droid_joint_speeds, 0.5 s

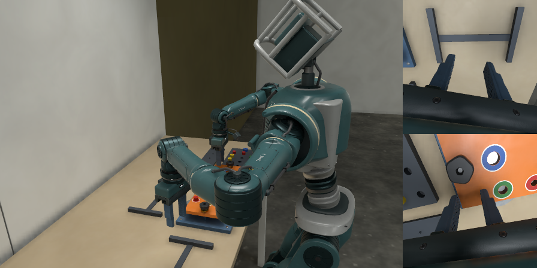R joints 80 51 -96 111 -100 80 -125, 413 -203 83, -1 1 -100, -11 99 1, 33. L joints 113 93 -114 131 -92 89 -148, 304 366 167, 0 -1 -100, 12 99 -1, 47. Torso joints 430. Base. Camera -129 1049 699, 42 -84 -34, -90 -44 -4

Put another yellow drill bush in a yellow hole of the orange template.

[-0.05, 0.46, 0.03, -0.18, 0.06, -0.10, -0.65, 0.70, 0.00, 0.00, 0.00, 0.00, 0.00, 0.00, 0.00, 0.58, 0.000, 0.000, 0.000, 0.000]
